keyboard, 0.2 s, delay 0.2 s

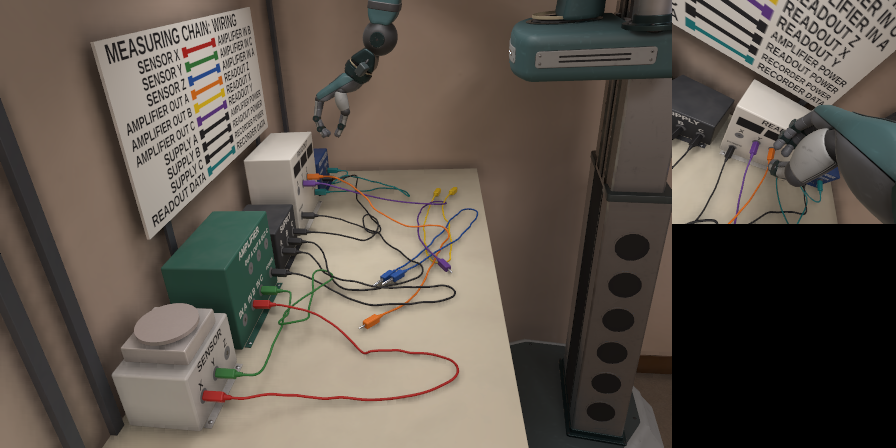R -38 333 1177, -7 99 -12, -91 -1 42, 15, tips 16 34 123, 24 64 125, 7 64 124. Base. Camera 567, -4 44 90, 100 9 0

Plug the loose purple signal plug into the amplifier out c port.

> d32 f21 s39 q4 z10
